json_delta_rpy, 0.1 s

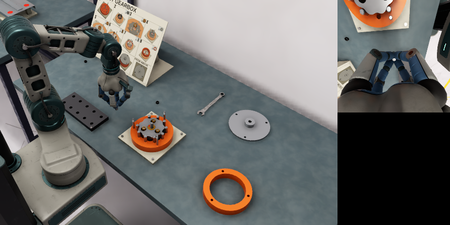R 368 83 978, 0 1 -100, -65 76 1, 7, tips 0 -11 157, 13 0 157, 0 14 157, -13 0 157. Base. Camera -242 -740 1966, 52 46 -72, 67 -74 0

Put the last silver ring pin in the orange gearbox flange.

{"arm": {"position": {"x": 9.0, "y": -24.3, "z": 2.4}, "rotation": {"roll": 0.0, "pitch": -0.2, "yaw": 1.0}, "grip": 0.00}}
